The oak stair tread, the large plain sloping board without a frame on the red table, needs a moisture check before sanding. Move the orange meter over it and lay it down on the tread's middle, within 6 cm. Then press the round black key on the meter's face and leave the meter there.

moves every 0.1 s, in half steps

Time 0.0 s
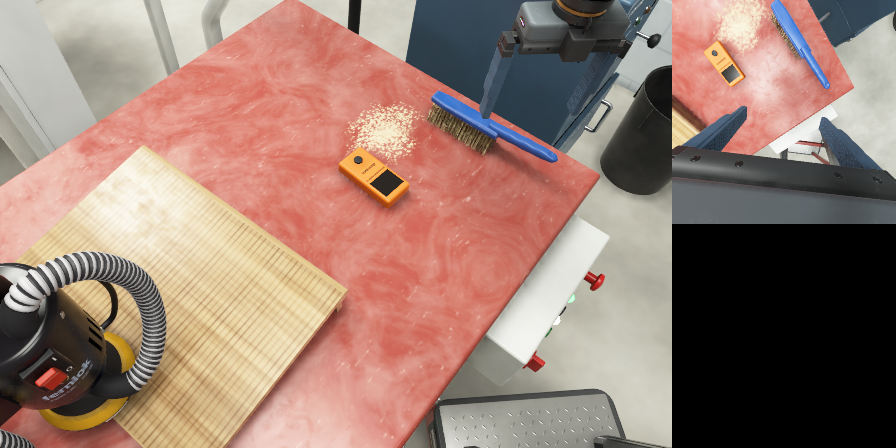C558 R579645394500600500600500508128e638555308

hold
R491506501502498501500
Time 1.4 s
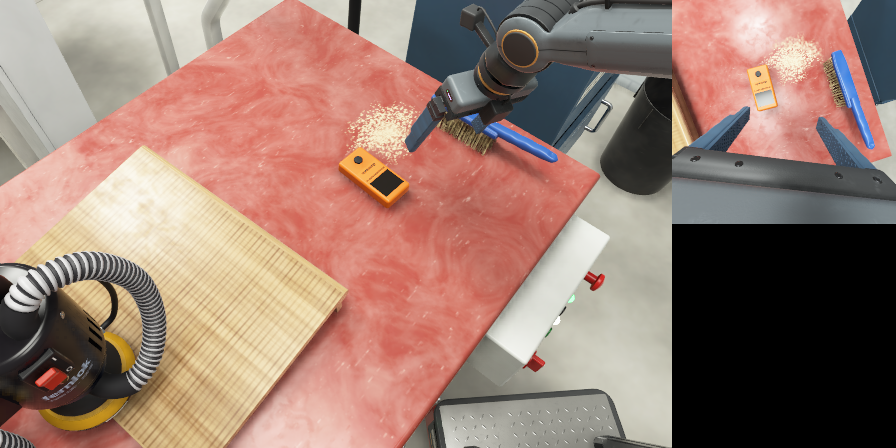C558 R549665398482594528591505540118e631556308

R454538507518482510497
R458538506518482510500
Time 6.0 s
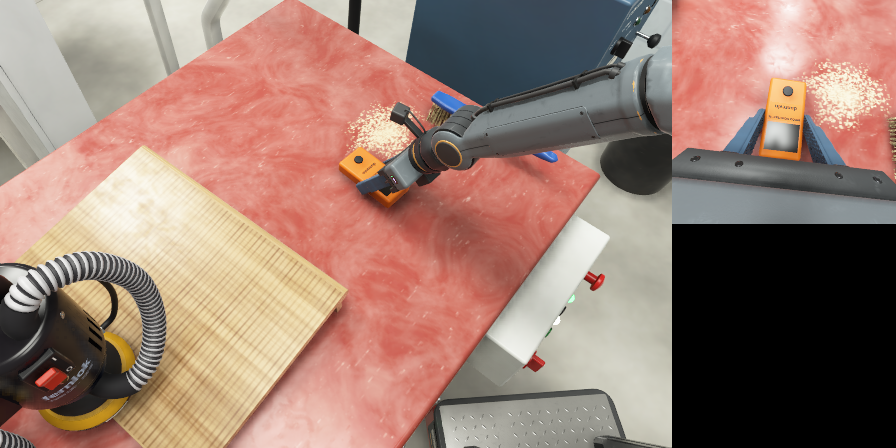C558 R526705407462585537570500572066e608572328

R499468497
R497460497
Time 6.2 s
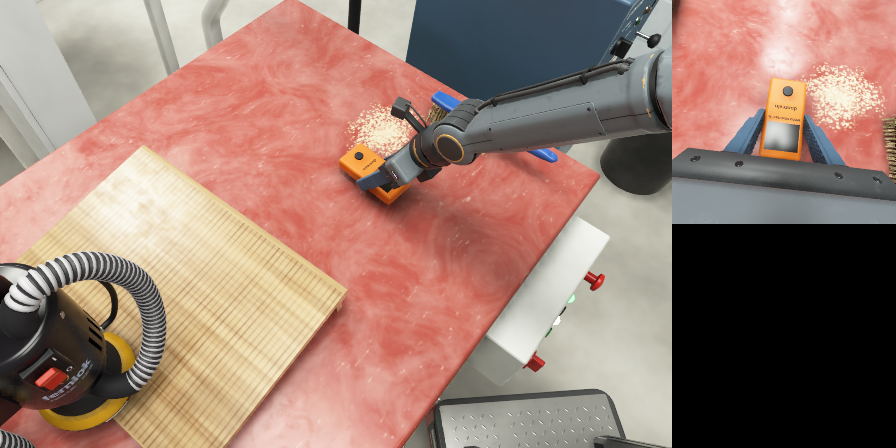C558 R525701406462585537570500572066e609571327

R494460498
R493458497500498500500
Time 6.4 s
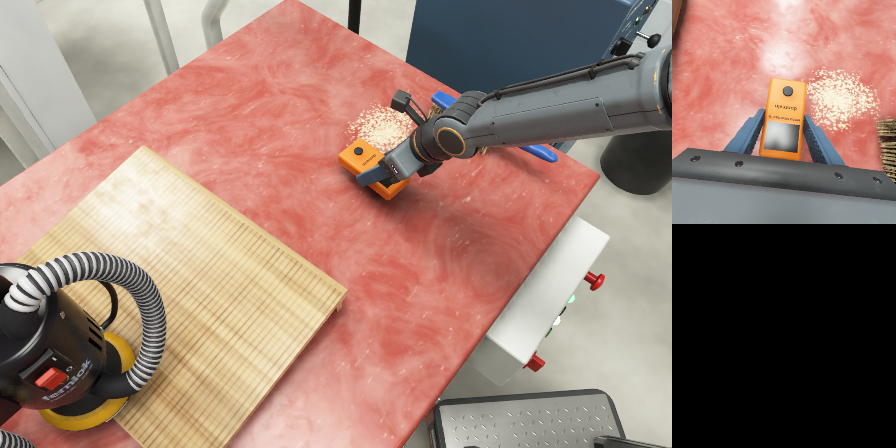C558 R525697406462585537570500572066e610569325

R490454494500494500500
R486456492500492500500
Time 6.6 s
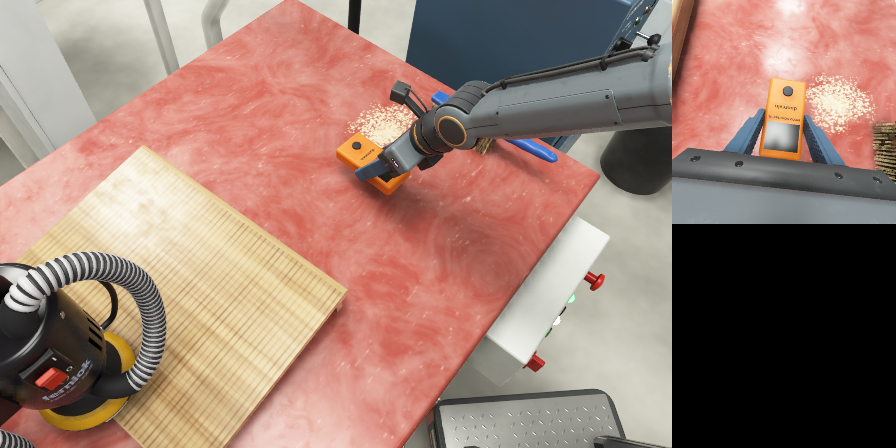C558 R524692405461585536568500573066e612568323

R483456489500490500500
R478458486501486498500
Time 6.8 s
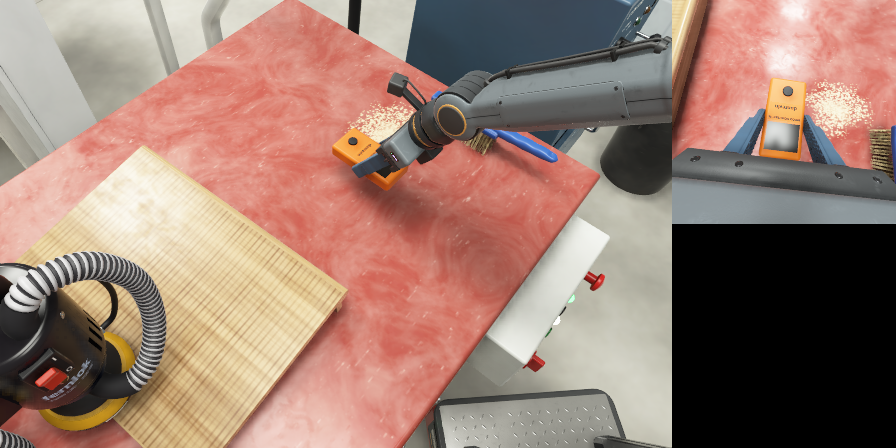C558 R522688404460585534565500576066e613566322

R472460484503484499500
R468464482503482499500
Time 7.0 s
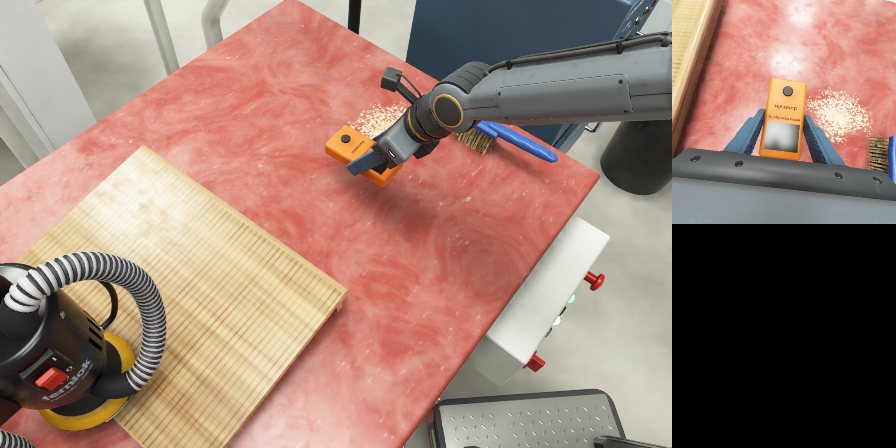C558 R518684402459585533560498580066e614566320

R465466479501482498500
R460470477501480498500
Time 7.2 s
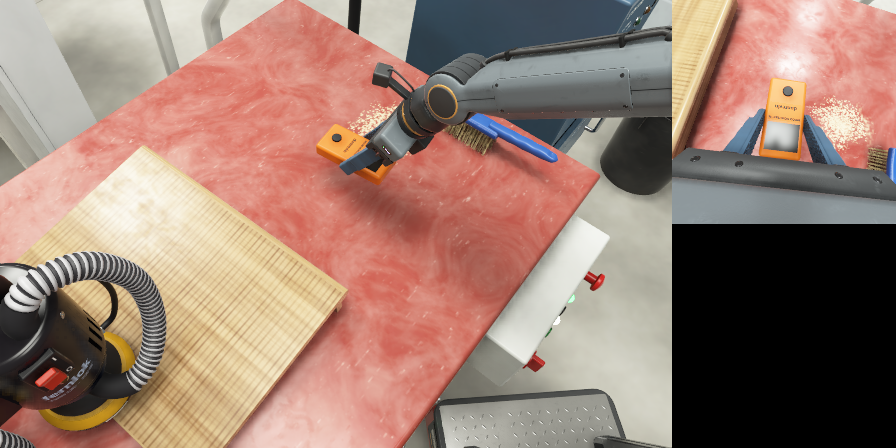C558 R514680400457585530554498584066e613565319

R455472473501478498500
R451476471501478498500
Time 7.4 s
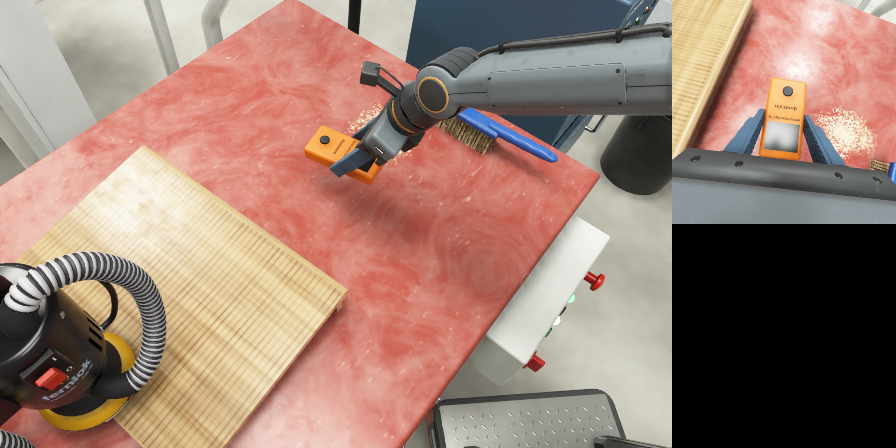C558 R509677397456586526547497588066e612566319

R448480470501476498500
R443484465501476498500
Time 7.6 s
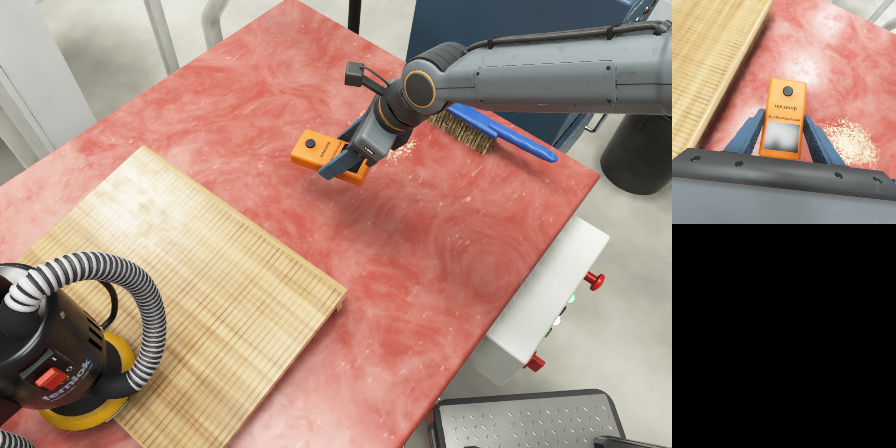C558 R503676394454586523538496592066e610567319

R440486462501476498500
R440490462501474498500
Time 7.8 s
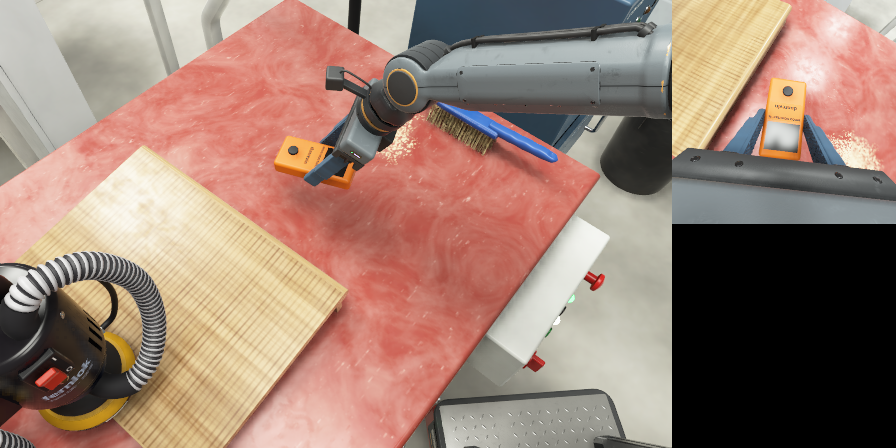C558 R497674389454587519529495595066e607568319

R440492462500474500500
R439496459500474500500
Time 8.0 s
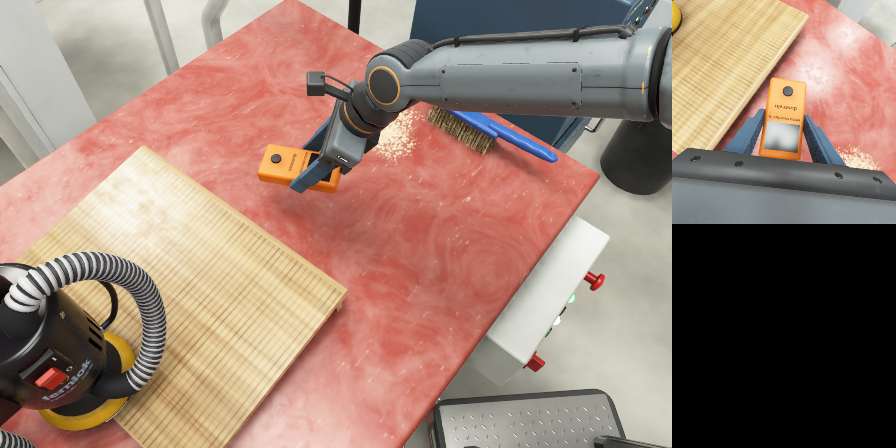C558 R490674385452587514520495598066e604570320

R436496456503474499500
R435500458501474498500
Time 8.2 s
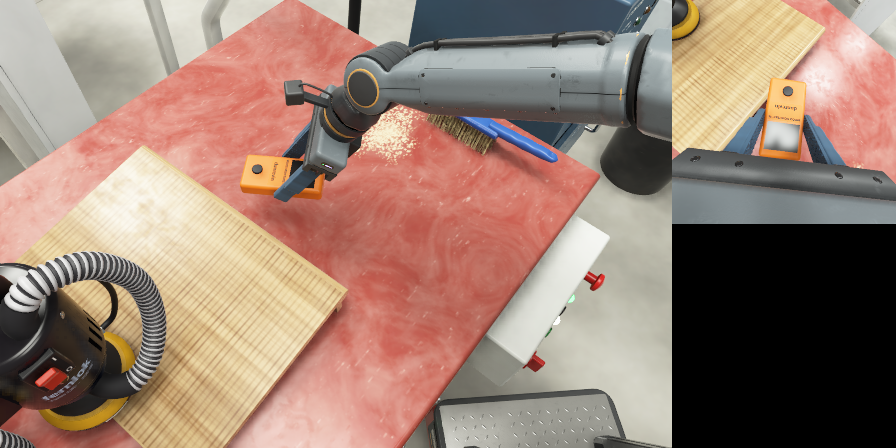C558 R483674380452587510510494599066e600573320

R437502459501474498500
R439504459501476498500
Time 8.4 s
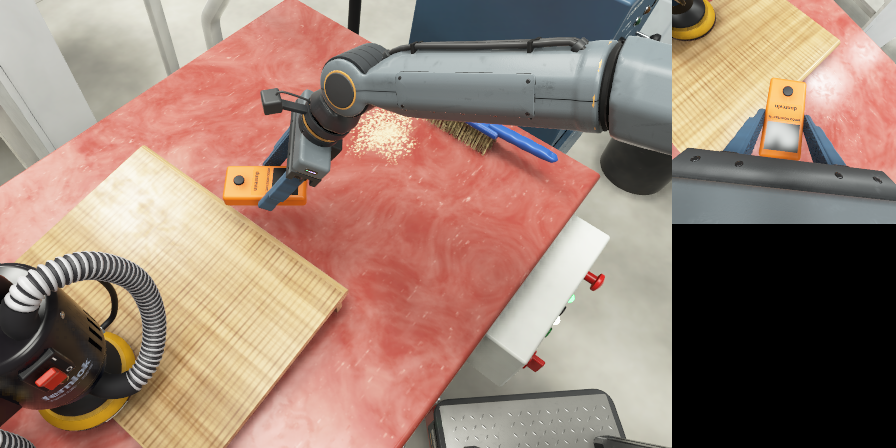C558 R476674376453588505500494600066e596576320

R440506456501476498500
R443506459500478500500
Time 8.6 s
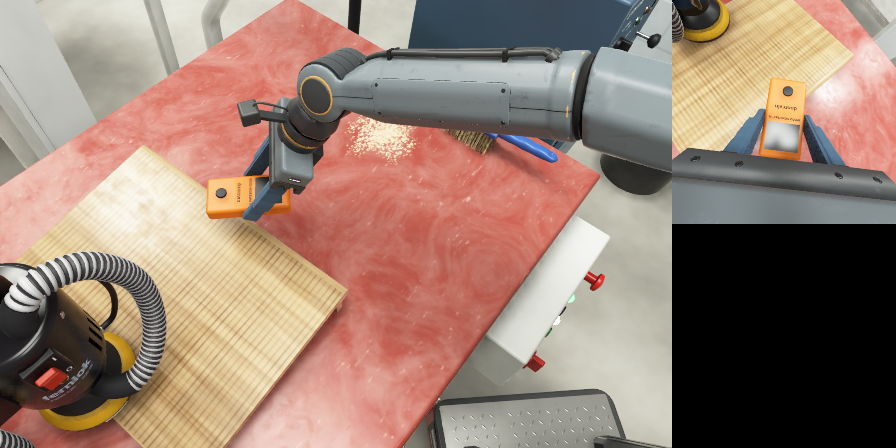C558 R469675371453588501491494599066e591579320

R444504462500478500500
R449504466502480501500
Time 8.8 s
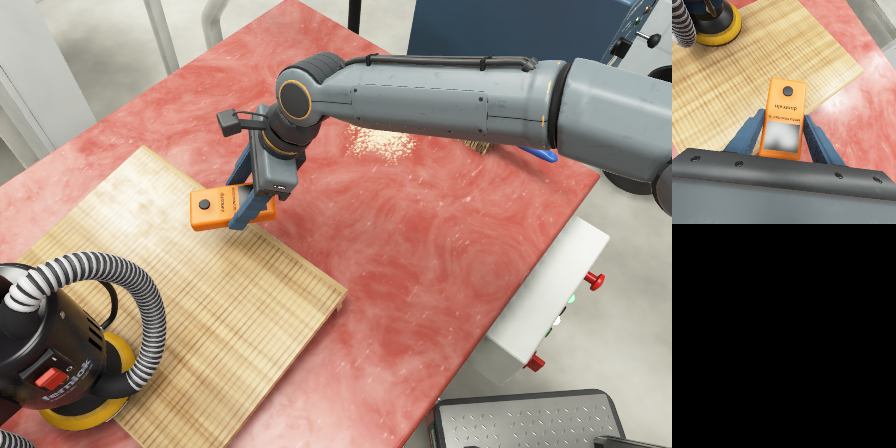C558 R463676367454589498483493598066e587583321

R455506468501482498500
R458504470501484498500
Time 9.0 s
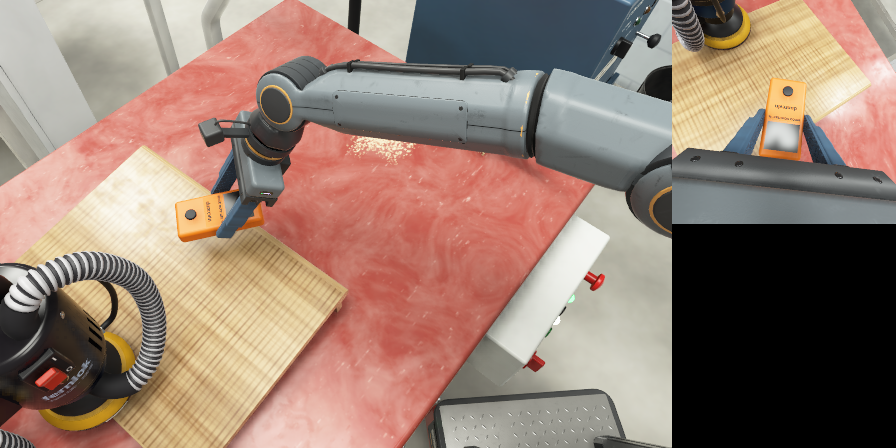C558 R458676364455589495476493597066e583587321

R464504476500486500500
R480502485
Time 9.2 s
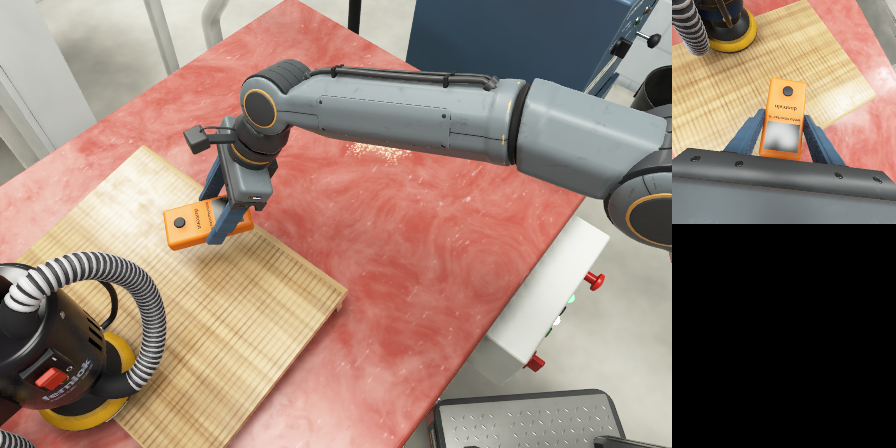C558 R455677362455589493472493596066e580591321

hold
hold
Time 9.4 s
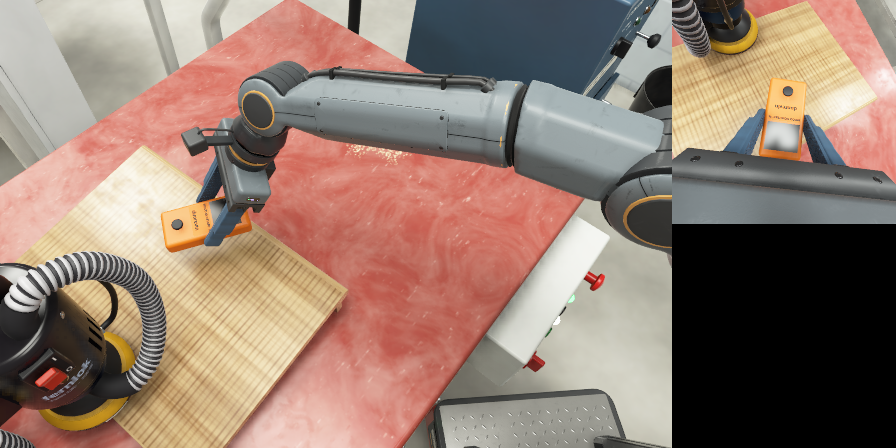C558 R455677361455589493472493596066e579591321

R502498501500498500500
hold
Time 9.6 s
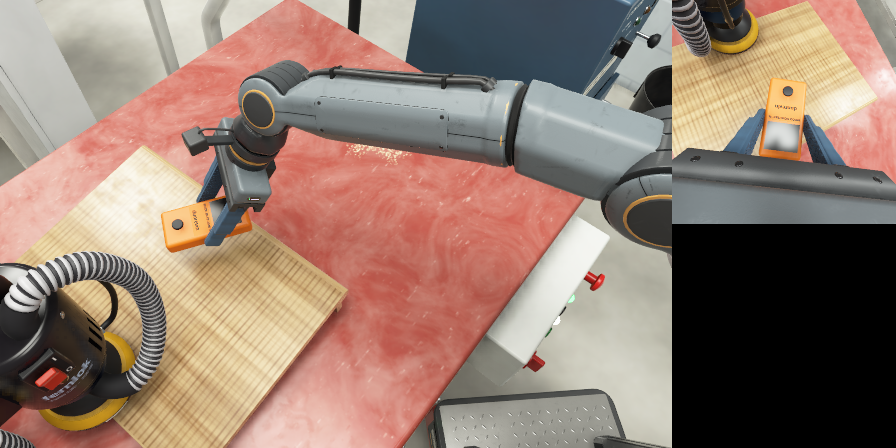C558 R455677361455589493471493595066e579591321

hold
R489502491
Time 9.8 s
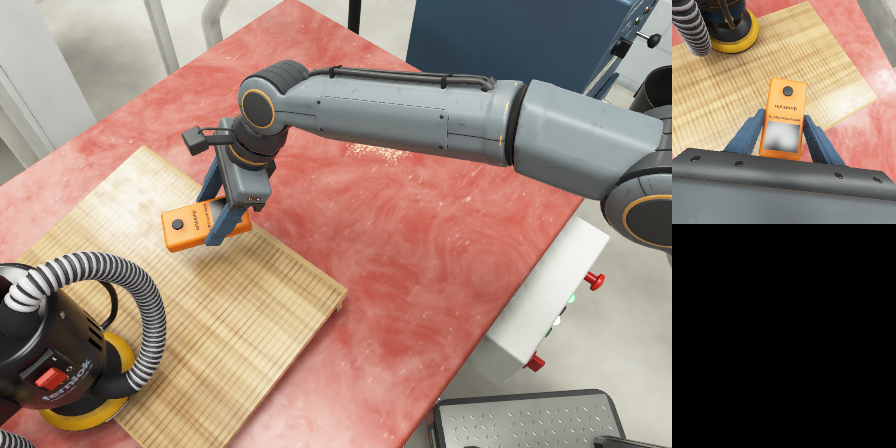C558 R455677361455589493471493595066e579591321

R476506484
R470510479
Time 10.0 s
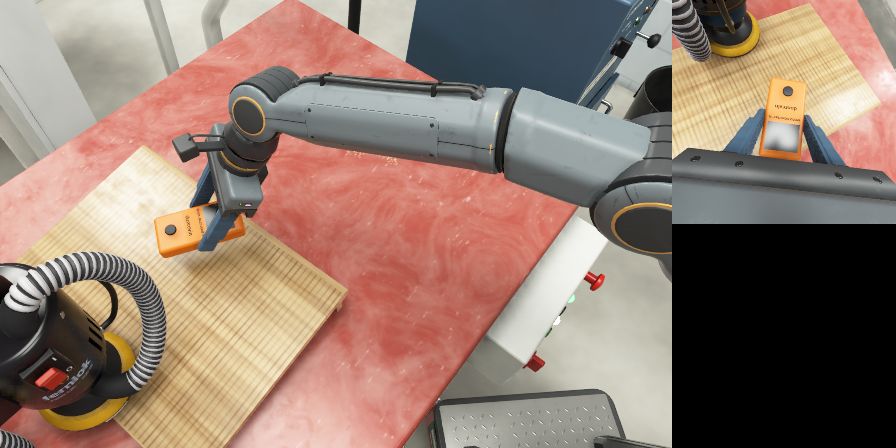C558 R451678359455589493471493595066e577593321

R470508479
R467512475502498501500
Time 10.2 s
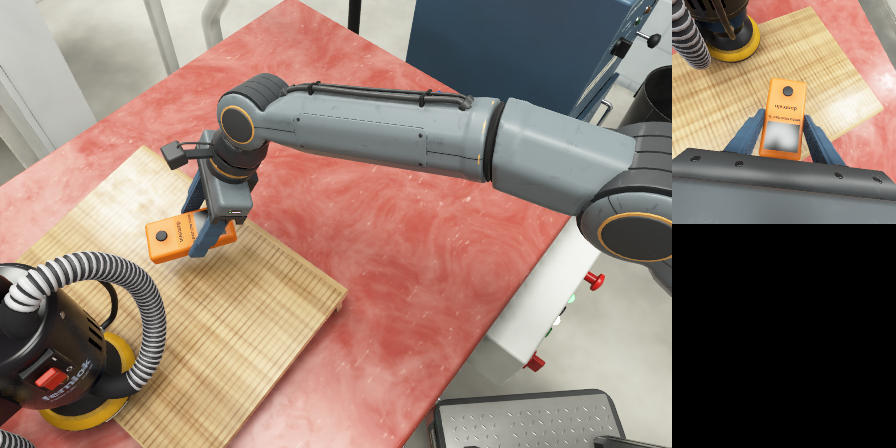C558 R448680357455589493471493595066e575596320

R468514474
R470516474
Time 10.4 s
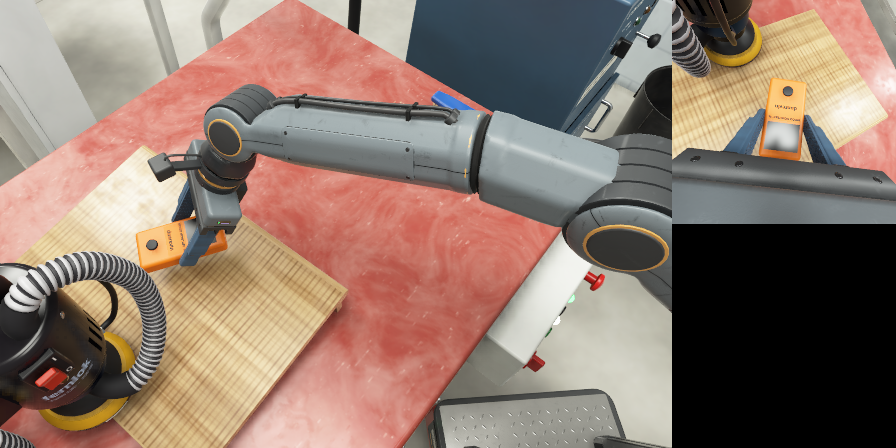C558 R444681354455589493470493595066e573598319

R469518476
R471522477500498500500
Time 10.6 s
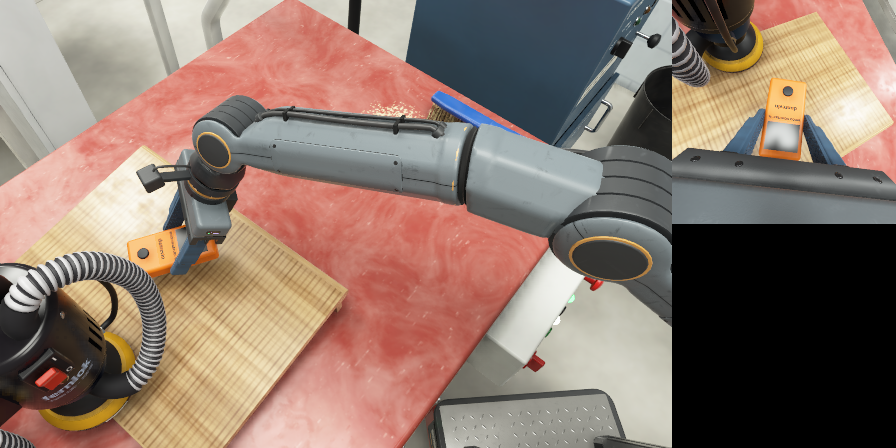C558 R441684351455589493470493595066e570601318

R475522481
R478520484
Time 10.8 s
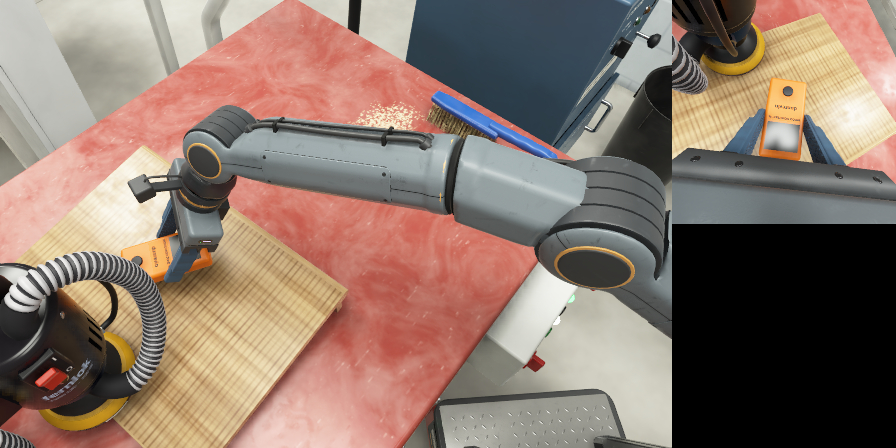C558 R438686349456589493469493595066e568605318

R480520485500498500500
R484518487
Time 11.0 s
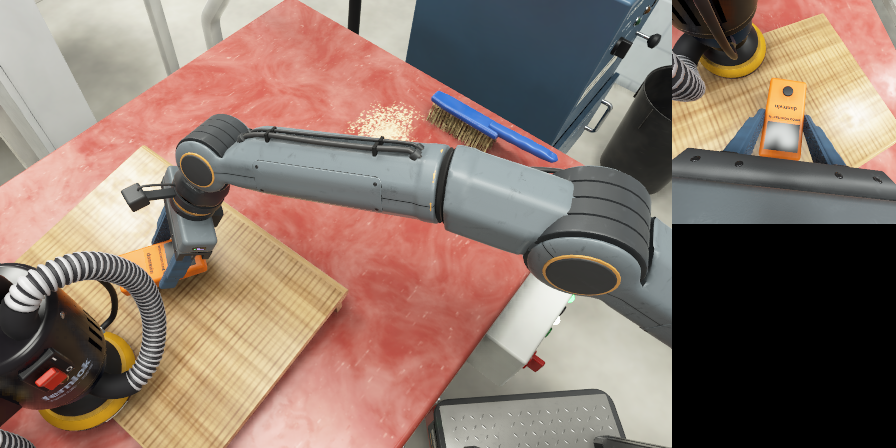C558 R436689348456589492469493595066e566608317

R489518491
R492516494
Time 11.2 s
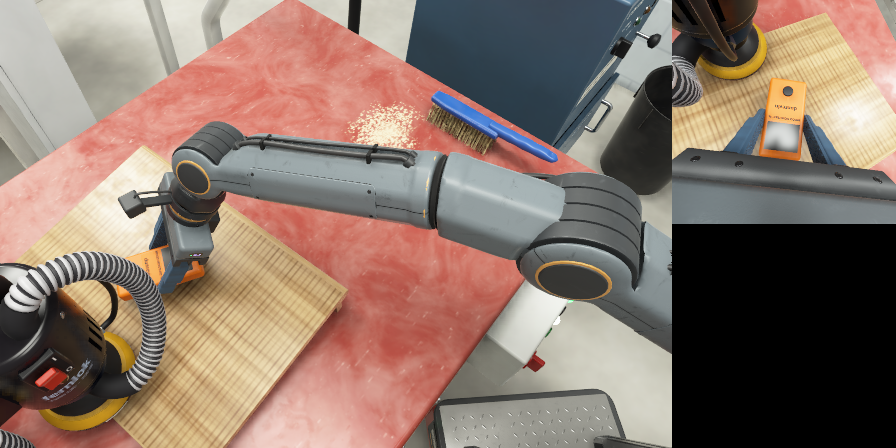C558 R435691347456589492469493595066e565610317

R493514495
R497506497500498500500
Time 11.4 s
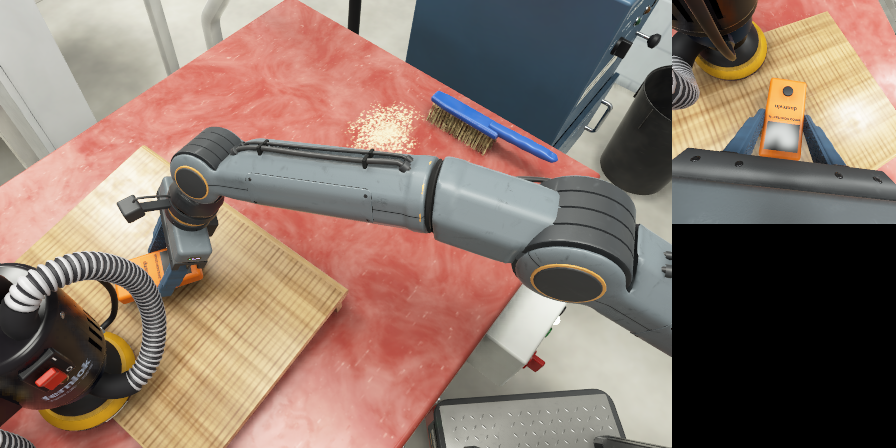C558 R434692346456589492468493595066e564611317

hold
R502498501
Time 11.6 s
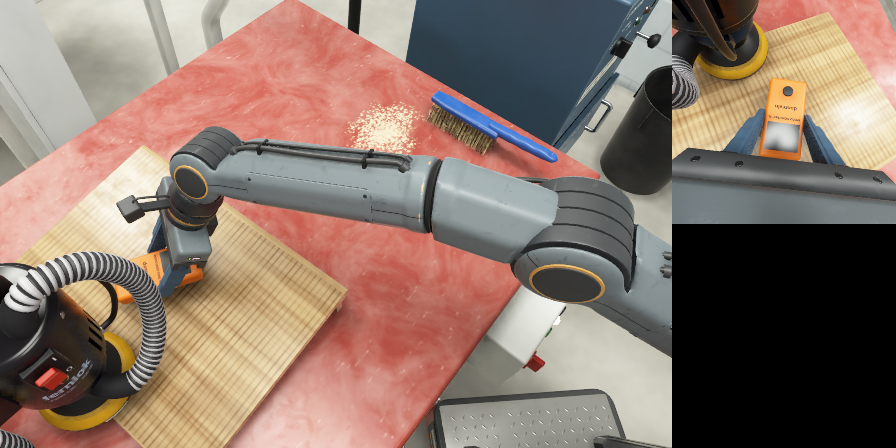C558 R434692346456590492468493594066e564612317

hold
hold
R500500500
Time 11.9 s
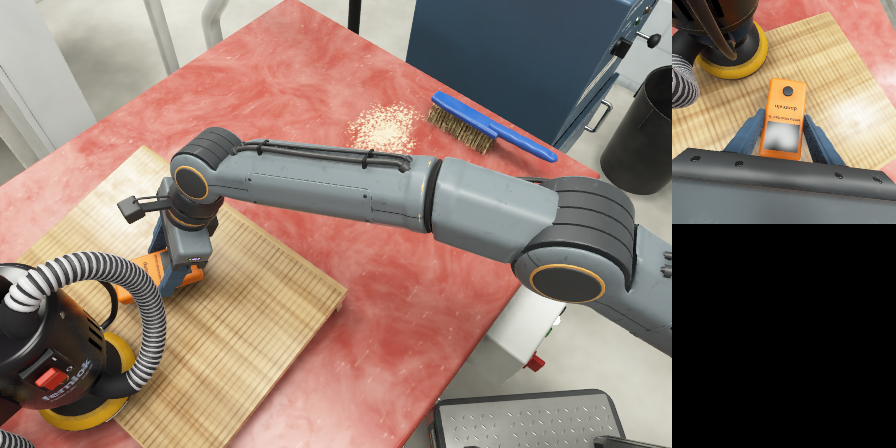C558 R434692346456590492468493594066e564612317

R500504500
R502506501
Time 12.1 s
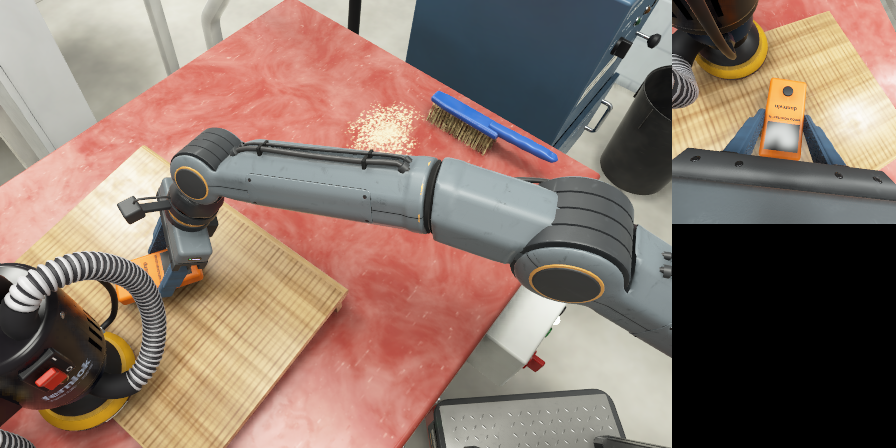C558 R434693346456590492468493594066e564612317

R502504501
R501502503
